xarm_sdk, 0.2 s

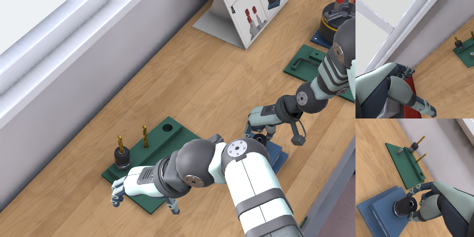R 396 -409 95, 1 0 -100, 100 0 1, 12, tips -2 21 105, 27 55 105, 6 37 58, -8 34 53. L 509 -18 347, 0 0 -100, -100 0 0, 81, tips 13 10 103, 18 -89 104, 3 -89 105, -11 -90 102. Base. Camera 258 470 1229, 23 -59 -77, -94 -35 -1
right.set_servo_cartesian([396.1, -409.3, 94.6, 179.7, 0.0, 90.2])
right.set_gripper_position(130)
right.move_thumb(-1.6, 21.4, 104.6)
right.move_index(27.2, 55.4, 105.1)
right.move_middle(5.5, 37.2, 58.1)
right.move_ring(-8.1, 34.5, 52.9)
left.set_servo_cartesian([509.1, -18.3, 346.6, 179.9, 0.1, -90.0])
left.set_gripper_position(850)
left.move_thumb(12.6, 10.3, 103.3)
left.move_index(17.8, -89.0, 104.3)
left.move_middle(3.3, -89.5, 105.3)
left.move_ring(-10.6, -90.1, 102.1)
base.move(0.0, 0.0, 0.0)

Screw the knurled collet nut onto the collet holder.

right.set_servo_cartesian([395.7, -409.1, 95.0, 179.7, 0.0, 90.2])
right.set_gripper_position(0)
right.move_thumb(7.0, 26.5, 104.9)
right.move_index(20.2, 48.4, 103.1)
right.move_middle(5.5, 37.2, 57.5)
right.move_ring(-8.1, 34.4, 52.1)
left.set_servo_cartesian([508.9, -18.3, 346.8, 179.9, 0.1, -90.0])
base.move(0.1, 0.0, 0.0)
